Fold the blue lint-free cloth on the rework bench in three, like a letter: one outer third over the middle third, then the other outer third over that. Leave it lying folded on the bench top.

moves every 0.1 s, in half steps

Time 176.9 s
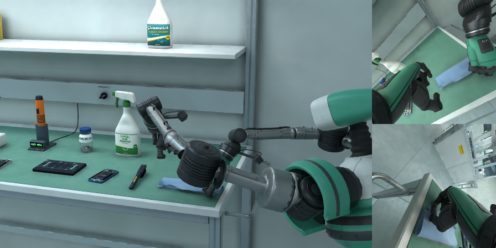C516 R518666622466591523456506410000t518541607i519552608m507545563r490543556l478542551e625621642 L484633627500600500469500405029t516483607i516422608m506456575r490460566l479461559e508605532

R504474512t501511493i502489493
R507470515t500507496i501493496
R506474518t500506496i501494496
R505482516
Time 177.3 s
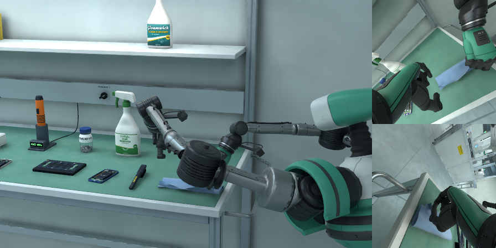C516 R519661625466591523456506410000t518541607i519552608m507545563r490543556l478542551e626619642 L484633627500600500469500405029t516483607i516422608m506456575r490460566l479461559e508605532

hold
hold
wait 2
R501498502
R502496506
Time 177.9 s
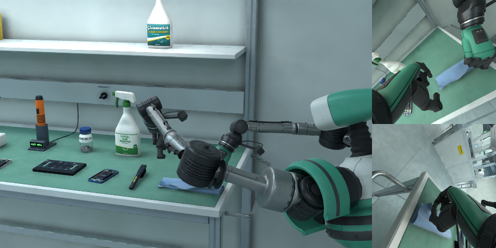C516 R519661626466591523456506410000t518541606i519552608m507545563r490543556l478542551e626619642 L484633627500600500469500405029t516483607i516422608m506456575r490460566l479461559e508605532

R504492512e504490502
R507490515
R509488518
R512490521
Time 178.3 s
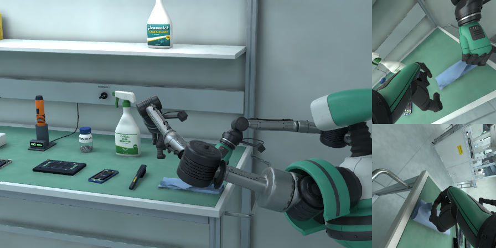C516 R521659629466591523456506410000t518541606i519552608m507545563r490543556l478542551e628618643 L484633627500600500469500405029t516483607i516422608m506456575r490460566l479461559e508605532

R510496523
R506502518
R501510502
R497516487
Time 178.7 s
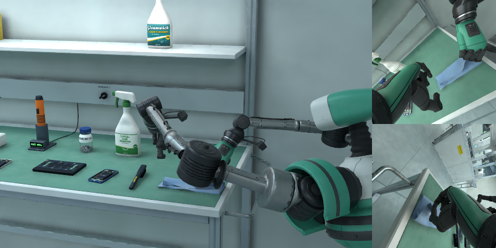C516 R522659632466591523456506410000t518541606i519552608m507545563r490543556l478542551e629618644 L484633627500600500469500405029t516483607i516422608m506456575r490460566l479461559e508605532

R494518479
R493516478
R495512481
R496510485
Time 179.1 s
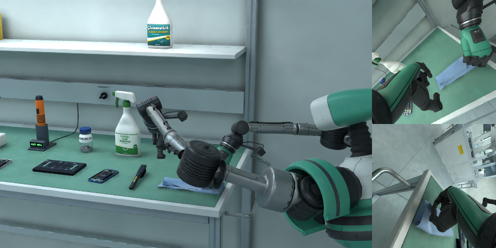C516 R521663628466591523456506410000t518541606i519552608m507545563r490543556l478542551e628620644 L484633627500600500469500405029t516483607i516422608m506456575r490460566l479461559e508605532

R497506490
R498504491
hold
hold
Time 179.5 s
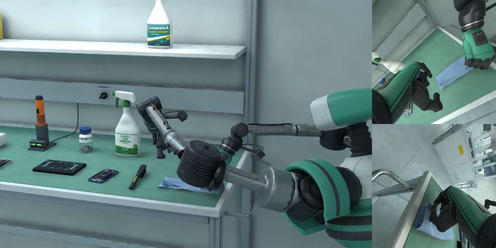C516 R520664627466591523456506410000t518541606i519552608m507545563r490543556l478542551e627620643 L484633627500600500469500405029t516483607i516422608m506456575r490460566l479461559e508605532

hold
R503498498
R505500496
R507500492
R508500491
